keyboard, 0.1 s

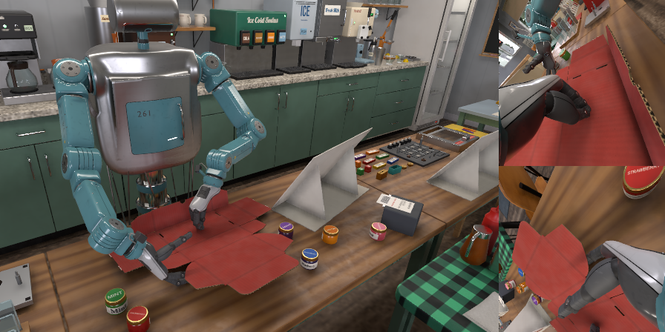R -135 630 725, 83 10 55, 11 94 -34, 96, tips 15 -12 123, 21 96 127, 4 106 125. L -137 675 932, 0 100 0, 42 0 91, 0, tips 14 -44 123, 21 -50 125, 6 -48 124. Base. Camera 706, 2 44 90, 100 -4 0

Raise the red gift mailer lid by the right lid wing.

R> index 0 2 -1 L> f4
